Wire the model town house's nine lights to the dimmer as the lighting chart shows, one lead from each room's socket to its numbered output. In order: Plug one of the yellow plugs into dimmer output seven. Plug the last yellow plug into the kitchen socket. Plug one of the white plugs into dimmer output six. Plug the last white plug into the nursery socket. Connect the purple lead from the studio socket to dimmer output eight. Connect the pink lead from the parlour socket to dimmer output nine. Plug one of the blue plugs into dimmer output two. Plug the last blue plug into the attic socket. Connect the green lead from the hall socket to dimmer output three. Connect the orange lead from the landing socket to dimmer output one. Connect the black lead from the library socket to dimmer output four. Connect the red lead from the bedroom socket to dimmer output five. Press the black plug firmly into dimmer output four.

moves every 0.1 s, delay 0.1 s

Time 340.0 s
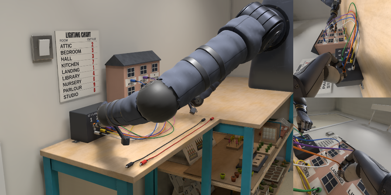C512 R504575608405529510470413460000t515536624i516558626m507544567r490542559l479540554e610525619 L452586531433551554450523416000t515464625i516442626m507456567r490459559l479459553e505539418

R498499501
hold
L500500500
R500500500500500499500
hold
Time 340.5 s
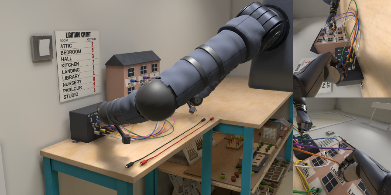C512 R503575609405529510469413461000t515536624i516558626m507544567r490542559l479540554e610525619 L452586531432551552451522415000t515464625i516442626m507456567r490459559l479459553e505538419

hold
hold
R500499500 L500500501
R499498500 L500499502
R498498501 L500499502
R498499501
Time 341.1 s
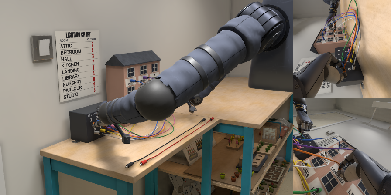C512 R503575609405530510468413461000t515536624i516558626m507544567r490542559l479540554e610524620 L452586532432551552451522415000t515464625i516442626m507456567r490459559l479459553e504538419

L499500500
L499500500
hold
hold
R500501501i501493498 Lt500493498i501507498
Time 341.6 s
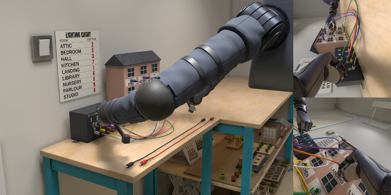C512 R502574609405530510469413461000t515536624i516558626m507544567r490542559l479540554e610524619 L452586532432551553451522415000t515464625i516442626m507456567r490459559l479459553e504538420

R499501501t500507498i501492498m500501499r500500499 L499500500t500492498i501508498m500500499r499499499
Rl500501499 L498500501
R498500501m500501498r500501498 L498500502i501508497l500500499
R497500502t501507498 L498500502m500500499r500500499
R496500503t501508498i501492497 L497500502t500492497i501509497l500499499
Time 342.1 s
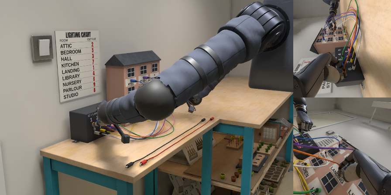C512 R502575609405530510469413461001t515536624i516557626m507545565r490542558l479541553e609525619 L452586532432551553451522416000t515464625i516442626m507456566r490458559l479459553e504538420

R496500503t501510497i502490496m500500499r500500499l500500499 L496500502t501490497i502510497m500500498r500499498l500499499
Rt501512496i502489496m500500498 L496501502t501488496i502512496
R496501502t501513496i502488496r500501498 L495501502t500487496i502513495m500499498l500500499
R495501503t501515495i502487495 L494501502t500485495i502515494r500500499
Rt500516494i502485494l500501499 Lt501484494i503516494
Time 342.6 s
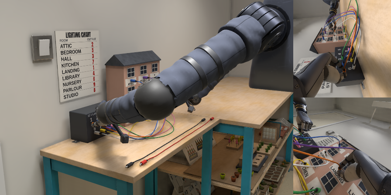C512 R501575610405530510469413461000t516536624i516557626m507545563r490543556l478541552e609525619 L451586533432551553451522416000t516464624i516443625m507455563r490457557l478458551e504539421

hold
hold
Lt500484495
R496500502t500516494i503484494 Lt500483494i502517493
R495501502t500517494i503483494 L496501502
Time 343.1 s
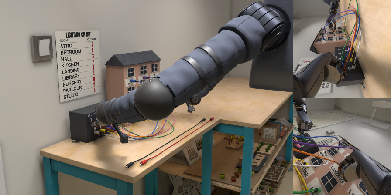C512 R501574610405530510469413461000t516536624i516557625m507545563r490543556l478542551e608525619 L451586533432551553451522416000t516463624i517443625m507455563r490457556l478459551e504539421

R495501503 L495501503t501482493i503518493
Ri503483493 L494501503
R495501504 L494501503
hold
R495501503
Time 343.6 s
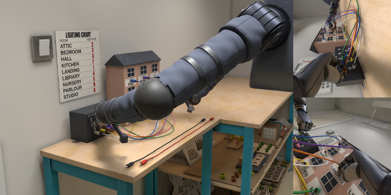C512 R501575610405530510469413461000t516536624i517557625m507545563r490543556l478542551e608525619 L450585533432551553451522416000t516463624i519443626m507455563r490457556l478459551e503539421

hold
hold
Rt500518493i502482493 L494501503t501482493i501519492
R494501504t500519492i502481492 Lt501481493i501520491
R493501504 L494502503
R493501505t501519493 L493502503
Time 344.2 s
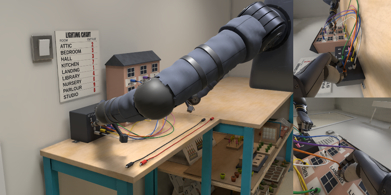C512 R501574610405530510469413461000t516536624i516557625m507545563r490543556l478542551e608525619 L450585533432551553451522416000t516463624i517443625m507455563r490457556l478459551e503538422

R493501505
L494501503
R495501504
hold
hold
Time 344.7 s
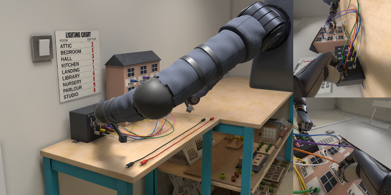C512 R500574611405530510469413461000t516536624i516557625m507545563r490543556l478542551e607525618 L449585534432551553451522416000t516463624i516443625m507455563r490457556l478459551e503539422

R496502503t500510497i502490497 Lt500490497i501510497
R497501502t501500500i500499500 L497502501t500499500i500501500
R499501501t500499500i500501500 L498501500t500501500i500499500
R501501500t500497500i499502500 L500501499t500503500i500498500
R503500499i500502500 L502500498i500498499
R506499498 L504498497t500502500
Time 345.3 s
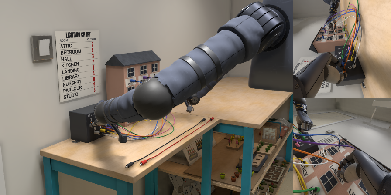C512 R500575611405530510468413461003t516534624i516559626m507545563r490543556l478542551e608525619 L449586533432551553451522416003t516465625i516440626m507455563r490457556l478459551e503538422

R508498500500501500500i500501499e504495503 L505496497500499500500
R509498502m500500502r500499501l500499501 L506494496i500499500
R509497503500501499500i499502500m500500504r500499502l501497503 L506494495500499499500t500501500m500500503r500501504l500501503
R510497503501502498500t499499500m500499504r500498506l501497504 L506494495500498499500t499501500m500501507
R510496502501502498500m499499507r500499504l501499505 L507493495499497500500m500503506r500503504l501502504
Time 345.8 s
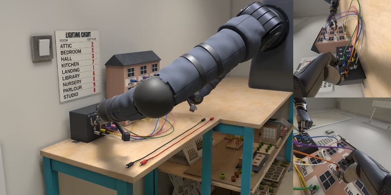C512 R504574611406531511467414462005t516533624i516561625m507545565r490543557l478541552e611523620 L452583531432552551453522415006t516467625i516439625m507455563r490458557l478459552e504536418

R510496501501502498500r500499506l500500503 L507493494499497501500m500501506r500501505l501501504
R510498501501503498500m499501504r500499505l500500502 L507493494500497500500m499499503r500501505l501501504
R510499500500504497500m500500502r500498503l500500502 L507494494500496500500m499499503r500499503l500500504
R512499499501505496500m500500502r500500502 L509495493499495500500m500500502r500500502l500500502
R515499499502506495500r500500501l500500502 L510496490498493500500m500500502l500500501
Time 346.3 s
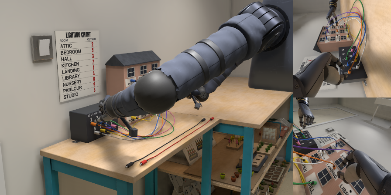C512 R510573612408535517461416462006t515532624i515562626m506544572r490540565l478539557e618520623 L456580528428552547458522412006t515468625i516438625m506456572r490460565l479461558e504533414

R516500499502508494500m500500502 L511497488498491500500m500500502
R515501499502509493500m500500501 L512499486498490500500
R515501498502510492500 L512500485498489500500
R516502497503512491500 L512501485498487501500
R517503496503513490500e510495502 L512502485498486501500e503500496
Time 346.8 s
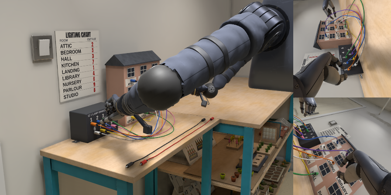C512 R519573612417545533445423467006t515532624i515562626m506544574r490540566l478539559e628517625 L461579520422554532474518405006t515468625i516438625m506456574r490460566l479461559e506530408

R516504496503513489500 L512503484498486500500
R516504497503513489500 L510504484497485500500
R517505497503514489500 L510506484497485500500
R516506498504514489500 L511505485497485500500
R515507498504513489500 L511505486497485500500
